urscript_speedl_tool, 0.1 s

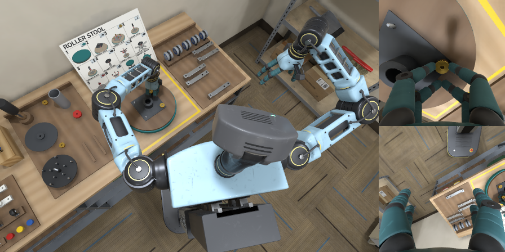R 400 669 470, 0 100 0, -99 0 -16, 112, tips 19 -66 131, 19 66 131, -19 66 131, -19 -66 131. L -103 1012 574, 0 100 0, 18 0 98, 20, tips 18 18 131, 19 -18 131, -19 -7 128, -19 7 128. Base. Camera 1861, 8 93 35, 100 -9 0

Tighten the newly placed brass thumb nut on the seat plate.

speedl(in_tool([0.000, 0.000, 0.000, 0.00, 0.00, 0.00]), a=5) # right
rq_move(0) # right
set_thumb([0.000, 0.000, 0.000]) # right
set_index([0.000, 0.000, 0.000]) # right
set_middle([0.000, 0.000, 0.000]) # right
set_ring([0.000, 0.000, 0.000]) # right
speedl(in_tool([0.001, 0.037, -0.001, 0.00, 0.01, -2.04]), a=5) # left
rq_move(204) # left
set_thumb([0.000, 0.033, 0.002]) # left
set_index([0.000, -0.041, 0.005]) # left
set_middle([0.000, -0.021, 0.001]) # left
set_ring([0.000, 0.021, 0.001]) # left
set_base([0.000, 0.000, 0.00])
